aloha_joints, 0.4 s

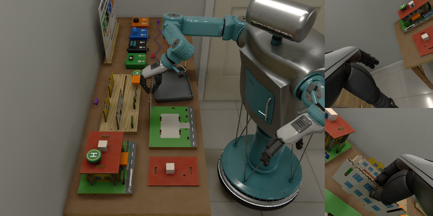R joints 111 29 -79 107 53 -106 91, 605 -135 166, 8 -4 -100, 92 -39 9, 1, tips 15 37 124, 21 53 125, 5 52 126. L joints 48 92 19 124 98 -99 36, 412 391 292, 0 0 -100, -100 0 0, 96, tips 15 12 123, 21 -106 124, 4 -106 125. Torso joints 130. Base. Camera 915 749 981, -27 -66 -70, -92 38 -1
[0.836, 1.604, 0.333, 2.172, 1.717, -1.726, 0.620, 1.00, 0.015, 0.012, 0.123, 0.021, -0.106, 0.124, 0.004, -0.106, 0.125, 1.930, 0.507, -1.374, 1.870, 0.920, -1.857, 1.591, 0.01, 0.015, 0.037, 0.124, 0.021, 0.053, 0.125, 0.005, 0.052, 0.126, 0.130, 0.000, 0.000, 0.000]

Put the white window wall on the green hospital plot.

[0.837, 1.601, 0.331, 2.173, 1.715, -1.726, 0.621, 1.00, 0.015, 0.012, 0.123, 0.021, -0.106, 0.124, 0.004, -0.106, 0.125, 1.991, 0.330, -1.566, 1.821, 0.967, -1.798, 1.806, 0.00, 0.017, 0.051, 0.119, 0.020, 0.044, 0.121, 0.005, 0.046, 0.123, 0.131, 0.000, 0.000, 0.000]
